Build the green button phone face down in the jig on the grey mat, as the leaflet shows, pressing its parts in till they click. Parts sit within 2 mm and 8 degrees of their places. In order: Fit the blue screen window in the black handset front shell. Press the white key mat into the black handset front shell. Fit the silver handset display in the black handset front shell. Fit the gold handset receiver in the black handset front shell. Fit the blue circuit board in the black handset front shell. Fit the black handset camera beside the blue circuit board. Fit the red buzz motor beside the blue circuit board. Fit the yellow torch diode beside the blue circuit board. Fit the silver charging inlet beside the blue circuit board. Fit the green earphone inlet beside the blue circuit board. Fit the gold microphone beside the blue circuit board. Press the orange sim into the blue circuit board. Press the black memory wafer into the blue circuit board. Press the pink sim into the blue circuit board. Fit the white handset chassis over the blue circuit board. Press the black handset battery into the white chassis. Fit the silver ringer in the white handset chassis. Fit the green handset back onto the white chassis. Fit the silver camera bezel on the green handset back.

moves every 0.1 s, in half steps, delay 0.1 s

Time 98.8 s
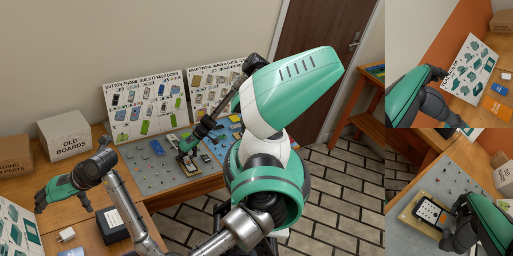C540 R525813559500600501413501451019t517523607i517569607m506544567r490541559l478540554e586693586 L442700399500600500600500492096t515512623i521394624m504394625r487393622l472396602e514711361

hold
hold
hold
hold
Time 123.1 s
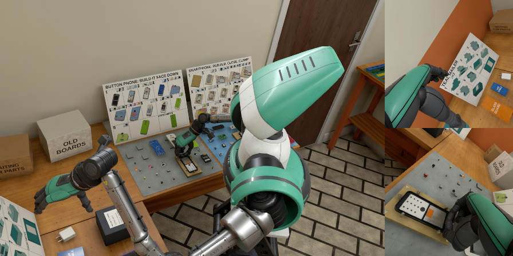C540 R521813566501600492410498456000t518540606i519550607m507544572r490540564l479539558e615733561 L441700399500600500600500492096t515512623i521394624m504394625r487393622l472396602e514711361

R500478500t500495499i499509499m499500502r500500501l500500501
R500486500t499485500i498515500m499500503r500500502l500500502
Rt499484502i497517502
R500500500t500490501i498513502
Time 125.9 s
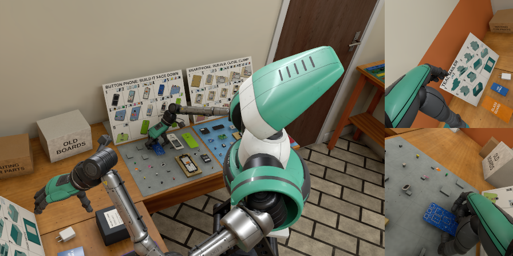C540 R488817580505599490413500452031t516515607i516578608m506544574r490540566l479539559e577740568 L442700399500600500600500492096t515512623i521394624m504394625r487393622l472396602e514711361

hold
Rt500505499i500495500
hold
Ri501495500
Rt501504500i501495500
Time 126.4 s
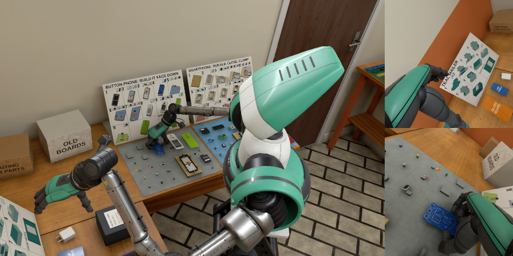C540 R488817580505599490413500452024t516520607i517573608m506544574r490540566l479539559e577740568 L442700399500600500600500492096t515512623i521394624m504394625r487393622l472396602e514711361

Ri501497500
Rt500501500i500498499
R500500500t500502499i500496498m501500497r500500497l500500498
hold
Rt500503499m500500497r500500497l501500497
Rm500500497r500500497l501501497
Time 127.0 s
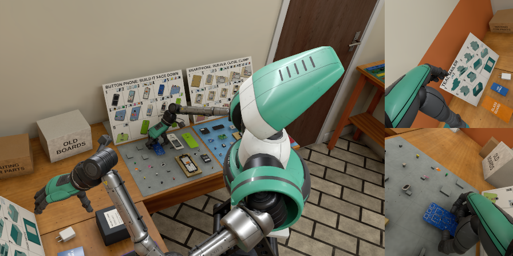C540 R488817580505599490413500451024t517519607i516573608m507544571r490540563l479539558e577740568 L442700399500600500600500492096t515512623i521394624m504394625r487393622l472396602e514711361

hold
Rm500500497r500501498l500501498
hold
R500498500
R500496500m500500499r500501499l500501499
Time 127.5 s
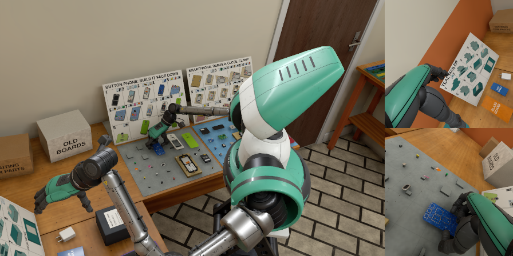C540 R488817580505599490413500451024t517519607i516573608m506544567r490541560l479540555e577740568 L442700399500600500600500492096t515512623i521394624m504394625r487393622l472396602e514711361

R500494500
R500494500
R500492500
R500490500
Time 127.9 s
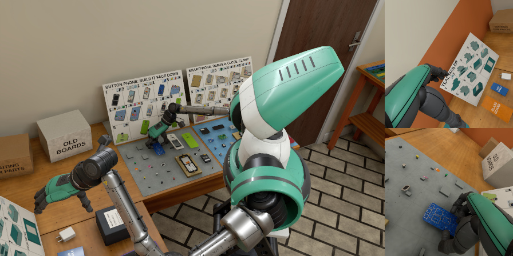C540 R488816580505599490413500452024t517519607i516573608m506544567r490542559l479541554e577740568 L442700399500600500600500492096t515512623i521394624m504394625r487393622l472396602e514711361

R502490500
R502490500
R500492500
R498494500
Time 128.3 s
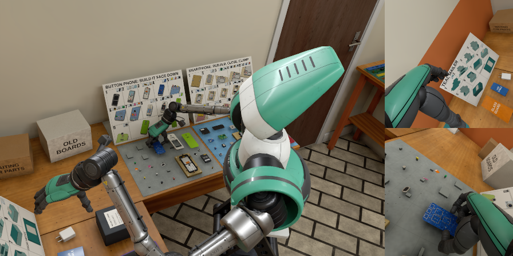C540 R489814580505599490413500451024t517519607i516573608m506544567r490542559l479541554e578739569 L442700399500600500600500492096t515512623i521394624m504394625r487393622l472396602e514711361

R500496500
hold
hold
hold
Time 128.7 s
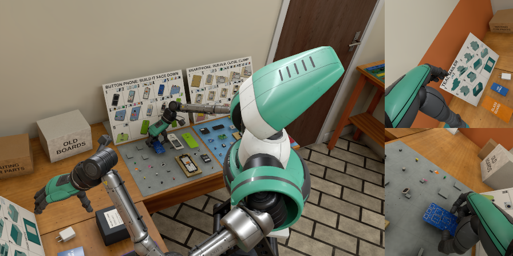C540 R489814580505599490413500451024t517519607i516573608m506544567r490542559l479541554e578739569 L442700399500600500600500492096t515512623i521394624m504394625r487393622l472396602e514711361

hold
R502496498e500504496
R502494498
R504492496
R508490495
R511486493
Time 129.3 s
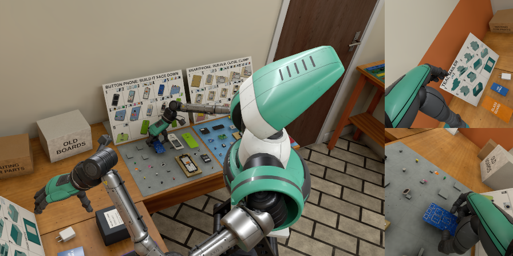C540 R489813580505599490413500452024t517519607i516573608m506544567r490542559l479541554e580739569 L441700399500600500600500492096t515512623i521394624m504394625r487393622l472396602e514711361

R513484491
R517488489
R523490486500498498500
R527492482
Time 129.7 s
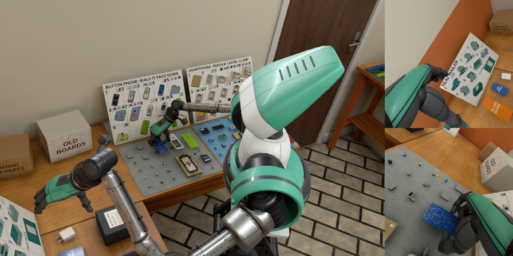C540 R492810578505599491413500452024t517519607i516573608m506544567r490542559l479541554e585737570 L442700399500600500600500492096t515512623i521394624m504394625r487393622l472396602e514711361

R530492480
R534494478
R536496477
R540498473
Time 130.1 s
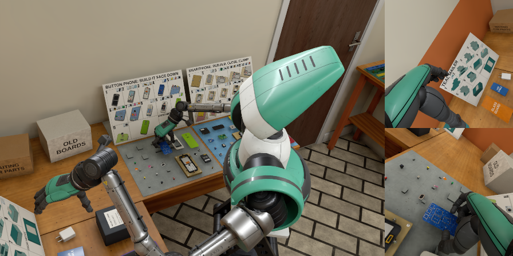C540 R499808574506599491413500451024t517519607i516573608m506544567r490542559l479541554e593735570 L442700399500600500600500492096t515512623i521394624m504394625r487393622l472396602e514711361

R542498471
R542498471
R542500473
R542500473
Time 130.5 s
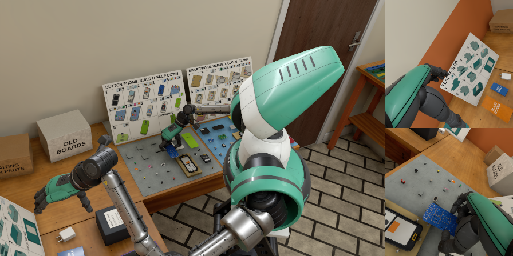C540 R507808568506599491413500451024t517519607i516573608m506544567r490542559l479541554e602732569 L442700399500600500600500492096t515512623i521394624m504394625r487393622l472396602e514711361

R542502471e541498483
R540502471500498500500
R538502473
R536500477498498498500
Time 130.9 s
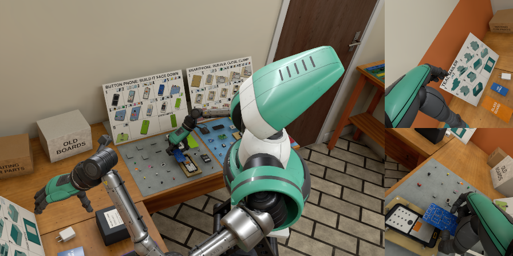C540 R516808563505599491413500451024t517519607i516573608m506544567r490542559l479541554e610732566 L442700399500600500600500492096t515512623i521394624m504394625r487393622l472396602e514711361

R534502478
R530502480
R525504482
R521504484
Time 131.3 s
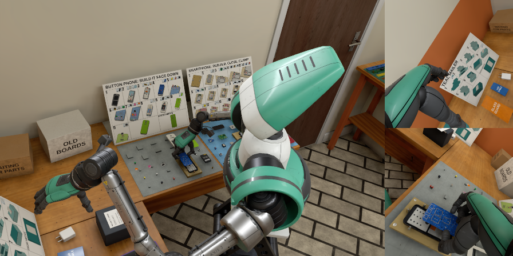C540 R522809559506599490413501450024t517519607i516573608m506544567r490542559l479541554e614730564 L442700399500600500600500492096t515512623i521394624m504394625r487393622l472396602e514711361

R519506487
R517506489
R513506491
R508506495
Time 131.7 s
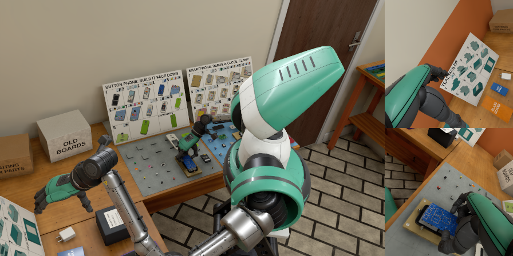C540 R526810556506599490413501450024t517519607i516573608m506544567r490542559l479541554e618730562 L442700399500600500600500492096t515512623i521394624m504394625r487393622l472396602e514711361

R506504496
R504502496
hold
hold
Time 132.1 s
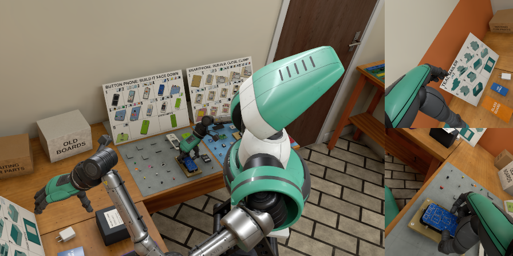C540 R527811555506599490413501450024t517519607i516573608m506544567r490542559l479541554e619730561 L442700399500600500600500492096t515512623i521394624m504394625r487393622l472396602e514711361

hold
R500500502498498498500
R500500504494498496500
R500504502
R500506502
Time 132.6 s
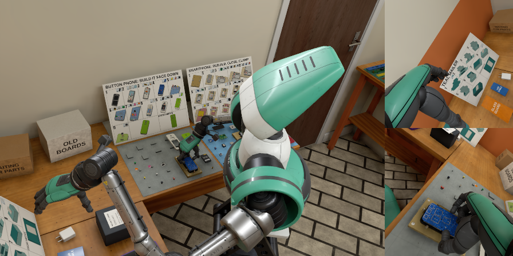C540 R528811555508599489414501449024t517519607i516573608m506544567r490542559l479541554e618730562 L442700399500600500600500492096t515512623i521394624m504394625r487393622l472396602e514711361

R500508500
R500508500
R500506500
R500504500
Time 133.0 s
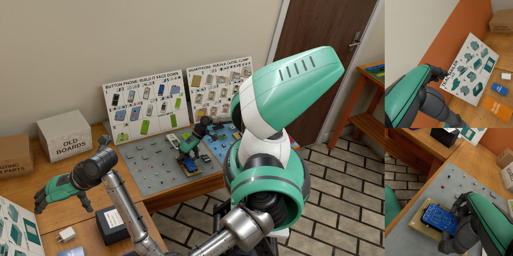C540 R527813555509599488414501449024t517519607i516573608m506544567r490542559l479541554e617731562 L442700399500600500600500492096t515512623i521394624m504394625r487393622l472396602e514711361

hold
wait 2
R500500500
R502500500498502500500
R500502500
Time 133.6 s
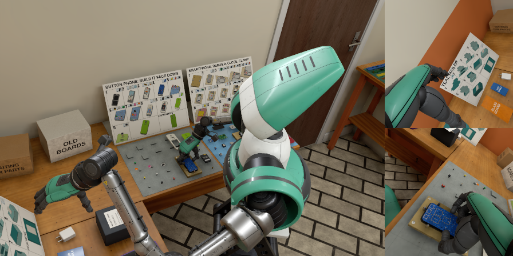C540 R527813555509599488414501449024t517519607i516573608m506544567r490542559l479541554e617731562 L442700399500600500600500492096t515512623i521394624m504394625r487393622l472396602e514711361

R500502500
hold
R500500500
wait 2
Rt499502499i500498499
